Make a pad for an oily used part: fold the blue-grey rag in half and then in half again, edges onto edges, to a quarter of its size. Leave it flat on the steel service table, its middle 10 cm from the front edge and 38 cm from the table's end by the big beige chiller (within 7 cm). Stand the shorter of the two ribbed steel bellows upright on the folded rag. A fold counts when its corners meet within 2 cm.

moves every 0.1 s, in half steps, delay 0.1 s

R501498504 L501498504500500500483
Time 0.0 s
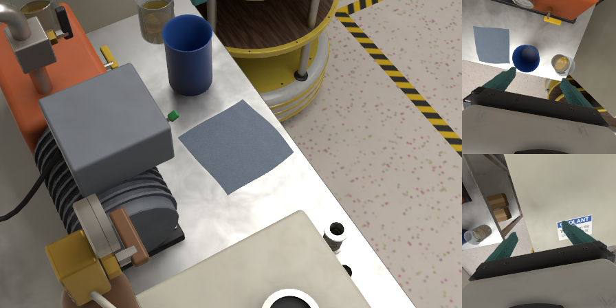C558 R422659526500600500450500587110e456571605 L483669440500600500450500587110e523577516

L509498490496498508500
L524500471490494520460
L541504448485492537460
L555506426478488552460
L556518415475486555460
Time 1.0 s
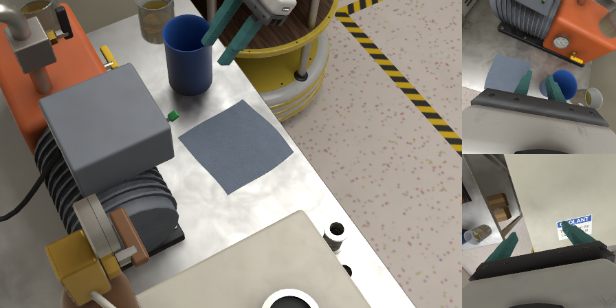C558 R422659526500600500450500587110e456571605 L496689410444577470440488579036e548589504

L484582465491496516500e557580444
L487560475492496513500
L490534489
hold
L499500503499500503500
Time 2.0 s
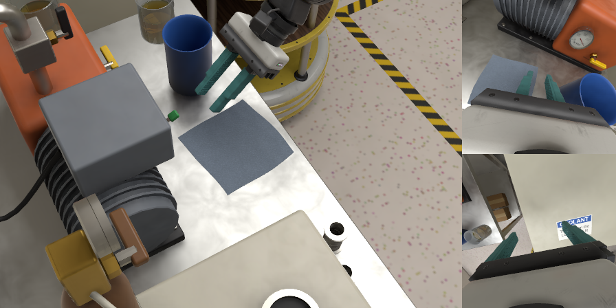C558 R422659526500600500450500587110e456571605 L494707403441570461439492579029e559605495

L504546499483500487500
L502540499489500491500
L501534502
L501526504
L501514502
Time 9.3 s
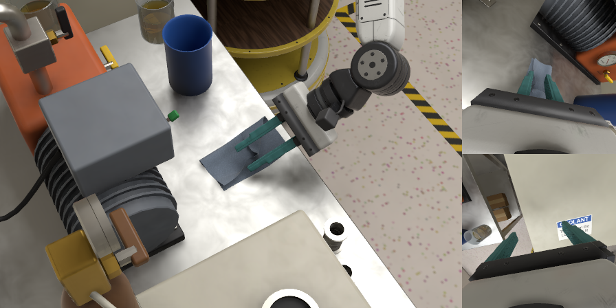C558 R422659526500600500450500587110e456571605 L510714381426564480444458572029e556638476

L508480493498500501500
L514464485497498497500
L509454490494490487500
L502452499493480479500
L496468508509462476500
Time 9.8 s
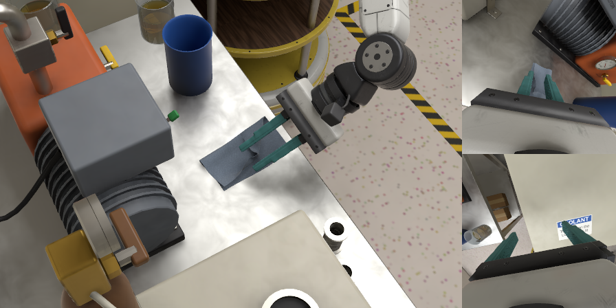C558 R422659526500600500450500587110e456571605 L512707378431568474438464570029e555627480

L493490511524444479503
L492500513531438479500
R501500502 L494502515533438478500
L492500513533436480500
L491500511533436480500
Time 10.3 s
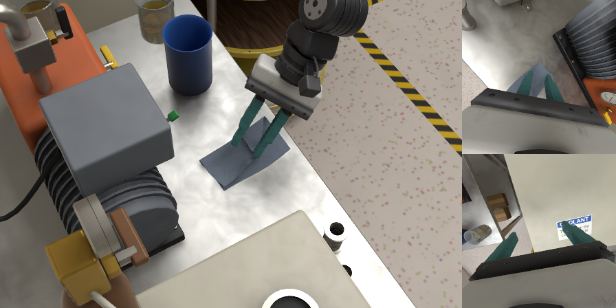C558 R422659526500600500450500587110e456571605 L510705381464587466407469519032e532608484

L491498511533436478500
L491500511533436478500
L491500511531440481500
L492502513530446481500
L493502511522460484500
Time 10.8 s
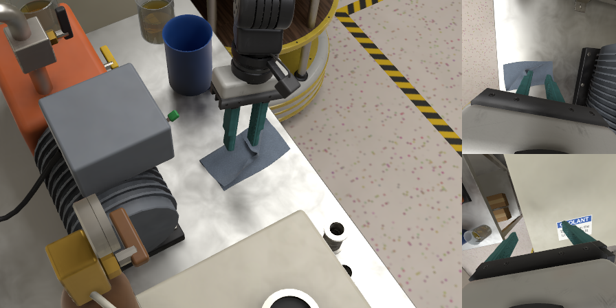C558 R422659526500600500450500587110e457571605 L508706383497598483411489456032e509617479

L494502508516472490500
L498500507507486496500
L500498506502496499500
R501498504
hold
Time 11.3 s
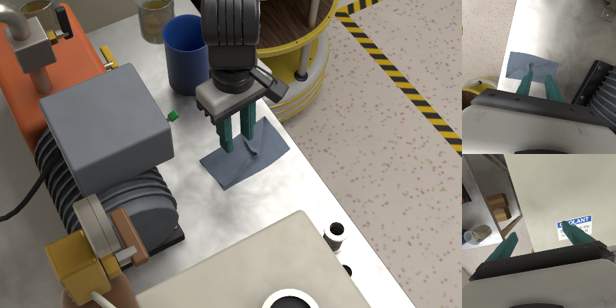C558 R422659526500600500450500587110e457571605 L507706384505600493420500440032e506623476

L499500503
hold
L499500504499510496496
L501504508494526489500
L499508511491538486490
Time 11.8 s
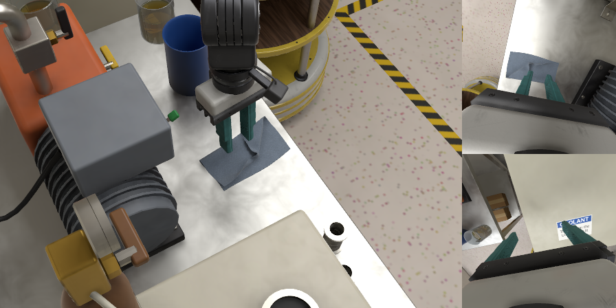C558 R422659526500600500450500587110e456571605 L507707384507599492417501445032e505621477

L498508511490544482500
L498512511490546482494
L496512512488548483500
L498510513488548483494
L498510513489546480500
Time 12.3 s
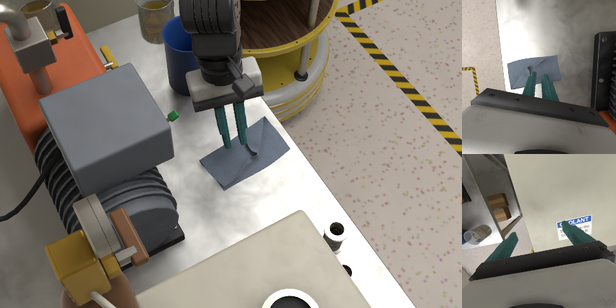C558 R422659526500600500450500587110e457571605 L506711387515596477402512485009e500610485

L498512511489546480497
L498512511490546482500
L498510511490542484495
L499514509492532488500
L501516504496518493500
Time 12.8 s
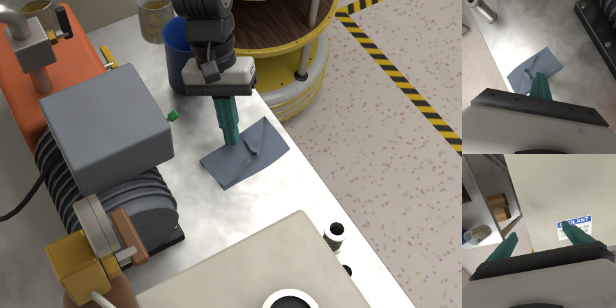C558 R422659526500600500450500587110e456571605 L505715389518590461407529524000e498604490

L507518502
L515516499500502500500
L520508497
L524500496
L526498495
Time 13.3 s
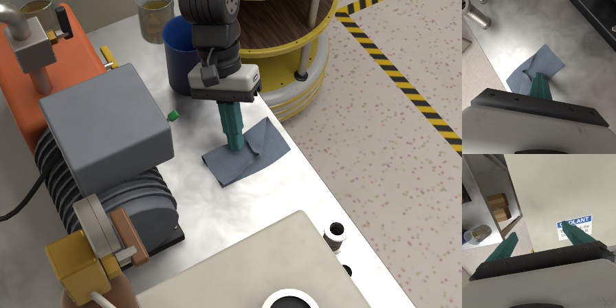C558 R422659526500600500450500587110e456571605 L508719388517589459409531529000e500605488

L525498493
L525498493
L524498496
L524498496
L520498497
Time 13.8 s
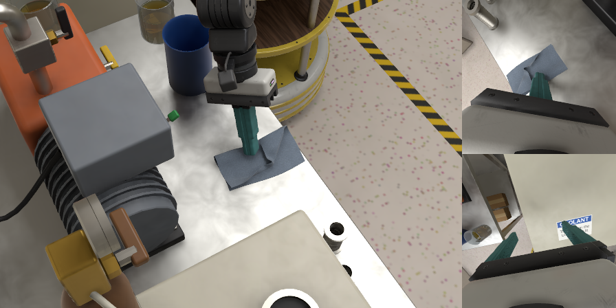C558 R422659526500600500450500587110e456571605 L515719386517589459409531529000e505606486

hold
hold
L501498502
hold
L501500502502500506500
L503500501503500516500
